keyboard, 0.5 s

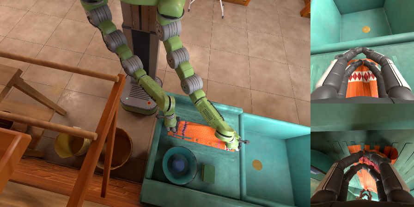R 168 907 225, 28 91 -30, 28 22 93, 0, tips 19 -3 147, 18 8 148, -18 5 148, -18 -6 148. L 558 906 132, 66 74 -13, -33 12 -94, 0, tips 18 5 148, 18 -5 149, -18 -5 148, -18 9 148. Camera 938, 5 91 40, 100 -6 0

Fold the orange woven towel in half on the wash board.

R> a6 f1 s19 k3 e2 L> a4 f1 s25 i1 e3 l4
